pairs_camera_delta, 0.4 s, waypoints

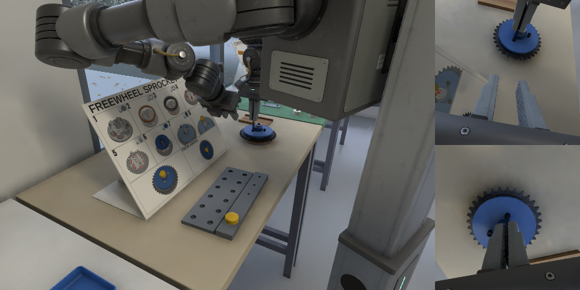R 130 -100 1047, 0 89 45, -85 -24 47, 5. L 40 -93 906, 37 35 86, 86 24 -46, 24. Base. Camera 1358, 0 -89 -45

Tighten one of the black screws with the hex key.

R: position x=+0 y=+0 z=+0 rotation rx=+0.1 ry=+12.3 rz=+5.9 grip=-4 | L: position x=+0 y=+0 z=+0 | base forward=+0 left=+0 turn_left=+0.0
